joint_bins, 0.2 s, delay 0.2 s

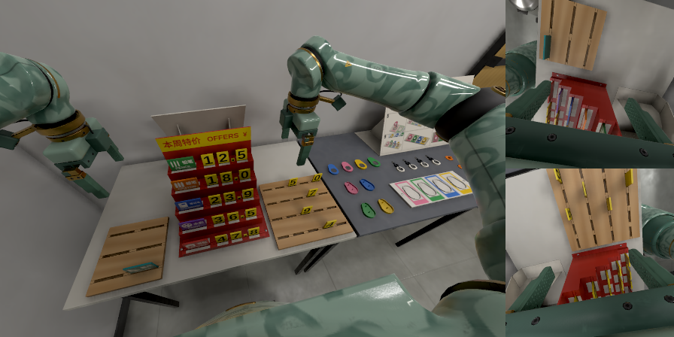R joints 94 44 -81 103 -130 123 106, 459 -209 276, 0 0 -100, -100 -1 0, 110. L joints 90 52 -75 104 135 -127 7, 458 267 278, 0 0 -100, 100 1 0, 110. Torso joints 418. Base. Camera 118 -16 591, 66 -15 -74, -22 -98 0

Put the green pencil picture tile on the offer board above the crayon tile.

128 128 128 128 128 128 128 255 127 128 128 128 127 128 127 254 128 128 128 128
